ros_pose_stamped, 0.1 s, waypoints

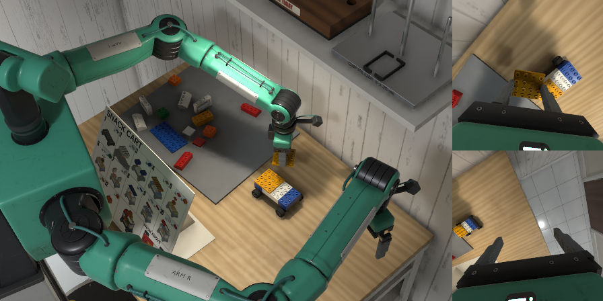R 655 -413 320, 0 0 -100, 0 -100 0, 110. L 684 25 108, 0 0 -100, -59 -81 0, 57. Base. Camera 116 -1002 1580, 22 59 -78, 90 -42 -6
right_pose: {position: {x: 0.6546, y: -0.4130, z: 0.3204}, orientation: {x: 1.000, y: 0.000, z: -0.001, w: 0.000}}
right_gripper: {position: 0.1100}
left_pose: {position: {x: 0.6841, y: 0.0246, z: 0.1078}, orientation: {x: -0.950, y: 0.311, z: 0.000, w: 0.002}}
left_gripper: {position: 0.0567}
base: {forward: 0.0000, left: 0.0000, turn_left: 0.000}

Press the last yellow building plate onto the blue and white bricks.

right_pose: {position: {x: 0.6551, y: -0.4131, z: 0.3206}, orientation: {x: 1.000, y: 0.000, z: 0.000, w: 0.000}}
left_pose: {position: {x: 0.6490, y: -0.0549, z: 0.1148}, orientation: {x: -0.846, y: 0.532, z: 0.002, w: -0.001}}
left_gripper: {position: 0.0467}
base: {forward: 0.0007, left: 0.0005, turn_left: -0.001}
